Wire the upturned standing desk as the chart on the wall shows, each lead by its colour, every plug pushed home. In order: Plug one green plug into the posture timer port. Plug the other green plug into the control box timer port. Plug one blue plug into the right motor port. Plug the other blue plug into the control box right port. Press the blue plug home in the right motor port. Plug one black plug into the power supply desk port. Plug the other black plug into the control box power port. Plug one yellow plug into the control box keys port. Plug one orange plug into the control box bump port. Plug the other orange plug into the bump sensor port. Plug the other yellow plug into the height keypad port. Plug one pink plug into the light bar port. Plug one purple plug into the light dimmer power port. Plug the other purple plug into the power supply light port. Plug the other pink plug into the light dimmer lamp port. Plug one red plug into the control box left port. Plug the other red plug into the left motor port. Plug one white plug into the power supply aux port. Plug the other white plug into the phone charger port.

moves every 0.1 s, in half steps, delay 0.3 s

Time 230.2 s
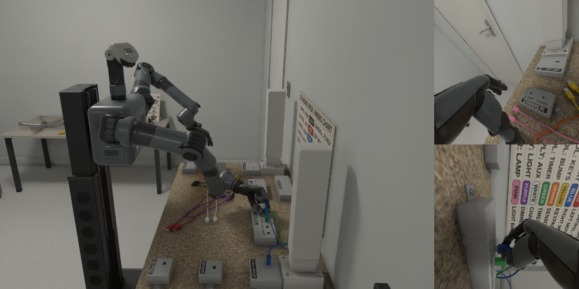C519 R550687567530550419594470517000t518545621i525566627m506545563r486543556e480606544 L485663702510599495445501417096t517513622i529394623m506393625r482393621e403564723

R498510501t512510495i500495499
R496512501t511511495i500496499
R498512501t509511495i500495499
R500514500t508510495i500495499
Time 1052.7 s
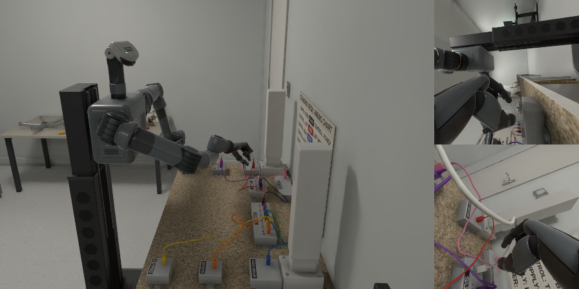C519 R540666654563578498545465582011t517527624i525565625m506544575r487540566e474621549 L451684709559543431556540573012t516474623i525434625m506456575r487460566e413592730

R492476456500496500500t500488499i501512500 L491496510500488500500t500513500i501487500
R483472444500492500500t500484500i502516500 L488494513500484500500t500516500i501484500
R476466437500490500500t500482500i502517500 L486492514500482500500t500517500i502483500
R469464431500486500500t500482500i502517500e496468412 L484494515502480499500t500518500i502483500
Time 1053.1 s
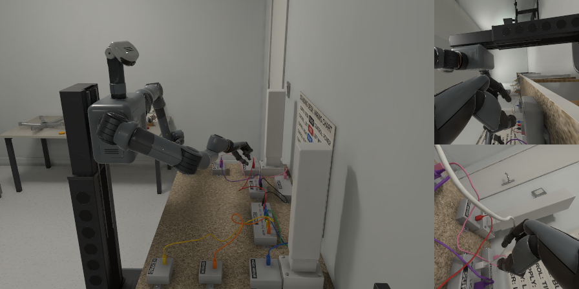C519 R539663650563578498545465582015t517524624i525568625m506544575r487540566e475621546 L450684711561543434553540575019t517478624i526429625m506456575r487460566e413591730

R464466428500484500500t500482500i502517500 L485494517502478499500t500518500i501483500
R461470427501484502500t500483498i501514499 L483496517500478500500t500516498i501486499
R459474428499482503500t500488498i501512498 L483496517500478500500i501491498
R457474427498482501500 L486494518500478500500
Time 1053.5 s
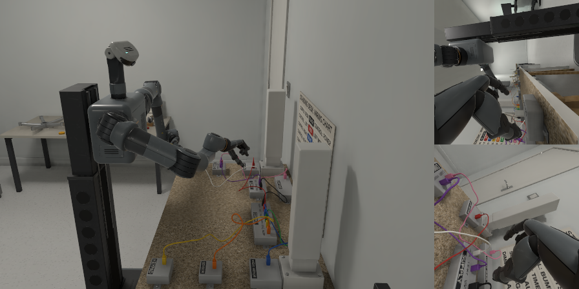C519 R533656636563577504537465586048t517502624i528591625m506544575r487540566e474616529 L448683714570544443542539582052t517500624i528407625m506456575r487460566e411588730

R452476426500484500500e459460415 L486494518500480500500
R450478427500484500500 L484494519499480498500
R449480428499486503500 L485496517499480498500
R447482430499486503500 L486496514500482500500
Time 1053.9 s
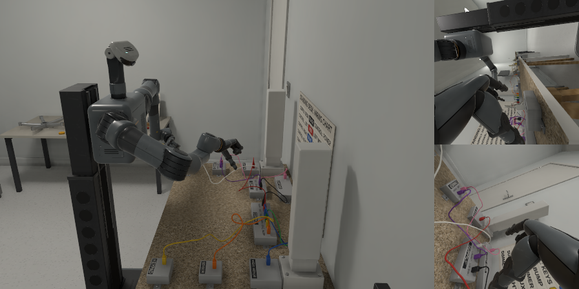C519 R525651623562578511528465590070t517488622i529604624m506544575r487540566e468609510 L445682717577544454530539587069t517512622i529397624m506456575r487460566e409585730

R446486433500488500500 L489496511500486500500
R447490435500490500500 L491498505500490500500
R449492440501492502500
R451496446
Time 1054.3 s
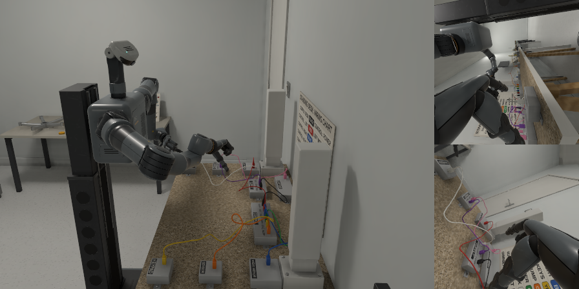C519 R512645606560578518517465592071t517487622i529605623m506544575r487540566e456601493 L442680722584543466516540590069t517513622i529397625m506456575r487460566e408584729

R458498452498496501500 L501500502
R463500461
R474502471
R481502479
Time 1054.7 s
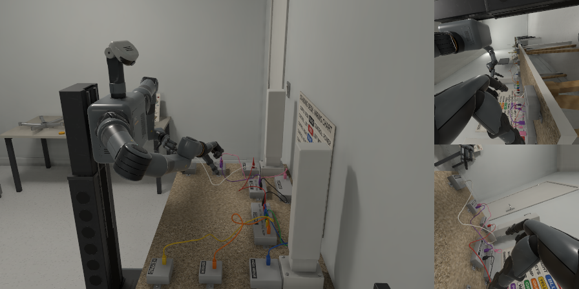C519 R501644594559578521512465593071t517487622i529605623m506544575r487540566e441596482 L442680722585543469514540591069t517513622i529397625m506456575r487460566e407583729

R491502488
hold
hold
hold
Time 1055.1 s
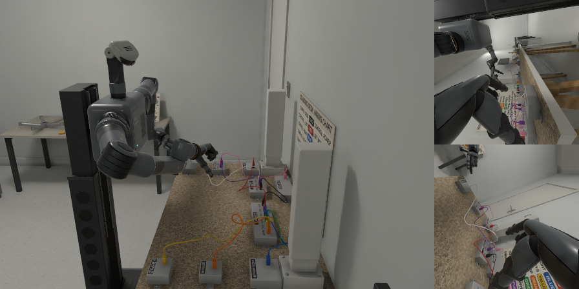C519 R496644588559578521512466593071t517487622i529605623m506544575r487540566e431592477 L442680722585543469514540591069t517513622i529397625m506456575r487460566e407583729

hold
hold
hold
hold
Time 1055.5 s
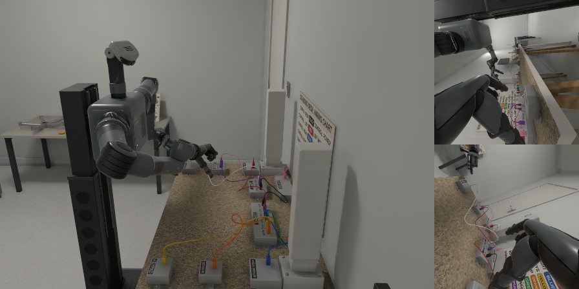C519 R496644588559578521512466593071t517487622i529605623m506544575r487540566e430592477 L442680722585543469514540591070t517513622i529397624m506456575r487460566e407583729

hold
hold
hold
hold
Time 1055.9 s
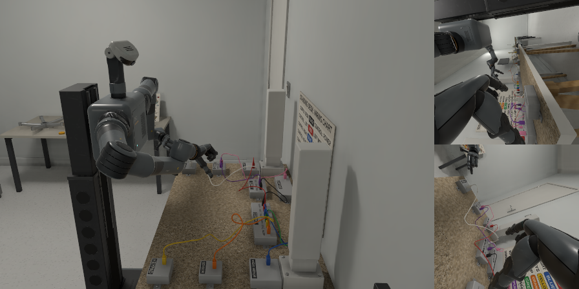C519 R496644588559578521512466593071t517487622i529605623m506544575r487540566e431592477 L442680722585543469514540591070t517513622i529397624m506456575r487460566e407583729

hold
hold
hold
hold
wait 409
done
